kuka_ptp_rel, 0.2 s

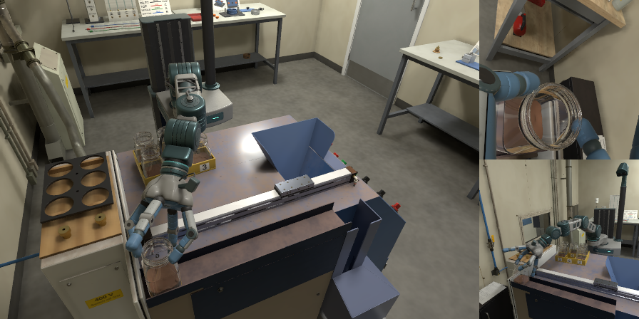R joints 15 -2 55 45 21 24 94, 897 -317 158, 68 -49 -54, -59 -81 0, 54, tips 0 -39 157, 114 0 146, 0 34 157, -114 0 147. Torso joints 595. Base. Camera 1311 -326 696, -71 34 -62, 42 91 1

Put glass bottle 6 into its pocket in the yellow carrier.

PTP_REL {A1 0.06, A2 -0.08, A3 -5.87, A4 4.68, A5 0.25, A6 1.64, A7 -0.55}
GRIP(39.6)
SET_thumb({thumb_x 0.0, thumb_y -1.4, thumb_z 0.5})
SET_index({index_x -4.4, index_y 0.0, index_z 3.2})
SET_ring({ring_x 4.4, ring_y 0.0, ring_z 3.2})
